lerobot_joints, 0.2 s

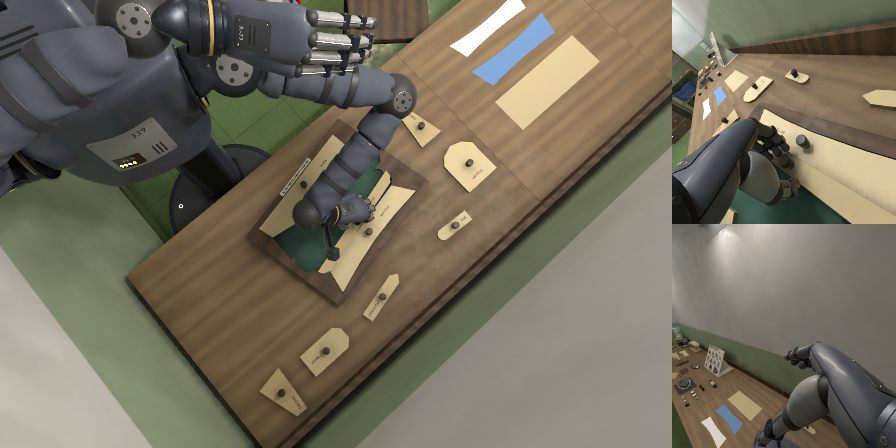R joints 148 -9 -78 85 -84 36 -77, 210 352 699, -25 73 -64, 79 54 30, 96, tips 15 -12 123, 21 106 124, 4 106 125, -13 107 122, -28 104 102. L joints 48 60 -90 120 32 -105 155, 368 354 48, 7 5 -100, -6 -100 -5, 39, tips 15 -20 124, 21 -74 126, 4 -73 125, -12 -74 122, -28 -77 109. Torso joints 790. Camera 524 212 1181, -15 8 -99, 43 91 1
{"right_j1.pos": 148.0, "right_j2.pos": -8.5, "right_j3.pos": -78.1, "right_j4.pos": 85.1, "right_j5.pos": -83.6, "right_j6.pos": 36.2, "right_j7.pos": -76.9, "right_grip.pos": 100, "right_thumb_x.pos": 15.0, "right_thumb_y.pos": -12.0, "right_thumb_z.pos": 123.1, "right_index_x.pos": 21.1, "right_index_y.pos": 105.7, "right_index_z.pos": 124.2, "right_middle_x.pos": 4.0, "right_middle_y.pos": 106.2, "right_middle_z.pos": 125.3, "right_ring_x.pos": -12.5, "right_ring_y.pos": 106.7, "right_ring_z.pos": 121.6, "right_little_x.pos": -28.1, "right_little_y.pos": 104.4, "right_little_z.pos": 102.2, "left_j1.pos": 48.3, "left_j2.pos": 60.1, "left_j3.pos": -90.0, "left_j4.pos": 120.5, "left_j5.pos": 31.8, "left_j6.pos": -105.5, "left_j7.pos": 155.3, "left_grip.pos": 40, "left_thumb_x.pos": 15.1, "left_thumb_y.pos": -19.8, "left_thumb_z.pos": 124.3, "left_index_x.pos": 20.9, "left_index_y.pos": -73.8, "left_index_z.pos": 125.7, "left_middle_x.pos": 4.1, "left_middle_y.pos": -73.4, "left_middle_z.pos": 125.1, "left_ring_x.pos": -12.2, "left_ring_y.pos": -74.0, "left_ring_z.pos": 121.6, "left_little_x.pos": -27.9, "left_little_y.pos": -76.8, "left_little_z.pos": 109.5, "t1.pos": 790.0}

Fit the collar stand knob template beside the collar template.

{"right_j1.pos": 148.0, "right_j2.pos": -8.5, "right_j3.pos": -78.1, "right_j4.pos": 85.1, "right_j5.pos": -83.6, "right_j6.pos": 36.2, "right_j7.pos": -76.9, "right_grip.pos": 100, "right_thumb_x.pos": 14.9, "right_thumb_y.pos": -11.9, "right_thumb_z.pos": 123.1, "right_index_x.pos": 21.1, "right_index_y.pos": 105.6, "right_index_z.pos": 124.3, "right_middle_x.pos": 3.9, "right_middle_y.pos": 106.2, "right_middle_z.pos": 125.3, "right_ring_x.pos": -12.6, "right_ring_y.pos": 106.7, "right_ring_z.pos": 121.6, "right_little_x.pos": -28.2, "right_little_y.pos": 104.3, "right_little_z.pos": 102.2, "left_j1.pos": 49.2, "left_j2.pos": 61.8, "left_j3.pos": -89.5, "left_j4.pos": 120.2, "left_j5.pos": 34.0, "left_j6.pos": -102.5, "left_j7.pos": 150.2, "left_grip.pos": 40, "left_thumb_x.pos": 14.9, "left_thumb_y.pos": -19.5, "left_thumb_z.pos": 124.3, "left_index_x.pos": 20.9, "left_index_y.pos": -74.1, "left_index_z.pos": 125.7, "left_middle_x.pos": 4.1, "left_middle_y.pos": -74.0, "left_middle_z.pos": 124.8, "left_ring_x.pos": -12.2, "left_ring_y.pos": -73.8, "left_ring_z.pos": 121.6, "left_little_x.pos": -27.9, "left_little_y.pos": -76.3, "left_little_z.pos": 109.5, "t1.pos": 790.0}
